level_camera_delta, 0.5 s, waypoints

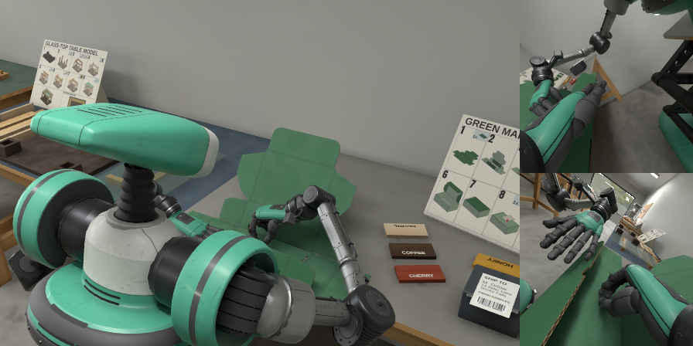R -18 809 1103, -28 96 2, -81 -25 53, 2, tips 15 39 124, 24 56 126, 6 56 126, -10 40 66, -22 39 60. L -171 822 1034, 19 96 -23, -85 27 44, 30, tips 55 -104 74, 27 -143 97, 5 -154 102, -17 -145 97, -45 -124 81. Base. Camera 1629, -1 48 88, 100 2 0

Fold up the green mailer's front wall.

R500509498499500500516t502483502i500500500m500501500r500500500l500500500 L457437500514502505501t500500500i500500500m500499499r500500500l500503504 B500500500
